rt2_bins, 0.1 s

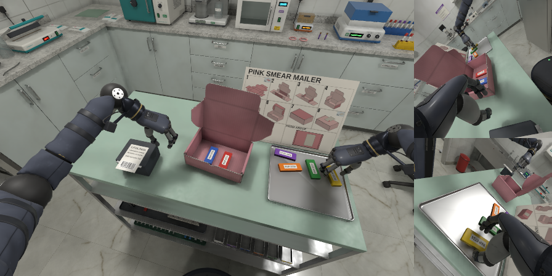R 491 -479 901, 0 0 -100, 3 100 0, 49, tips 15 15 124, 23 78 125, 6 79 125, -10 41 66, -21 39 60. L 552 157 999, -1 -5 -100, 7 100 -5, 30, tips 15 -24 124, 24 -69 125, 6 -69 125, -10 -40 66, -21 -39 59. Base. Head 0 49. Camera 128 0 1516, 66 0 -75, 0 -100 0

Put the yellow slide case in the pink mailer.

0 128 128 127 128 128 128 127 128 128 128 128 128 128 128 128 128 128 128 128 128 128 128 128 128 128 128 128 128 174 128 128 128 128 128 128 128 128 128 128 128 128 128 128 128 128 128 128 128 128
